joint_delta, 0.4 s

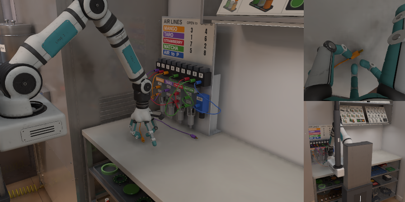R joints -4 44 107 0 29 -149, 559 39 22, -1 -1 -100, -90 44 1, 28, tips 0 -22 133, 113 -37 129, 13 18 132, -13 18 133, -113 -37 129. Torso joints 764. Base. Camera -90 -938 594, 55 77 -32, 81 -59 0

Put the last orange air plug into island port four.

R500527493499477501500t500500500i500501500m500500500r500500500l500500500 B500500500
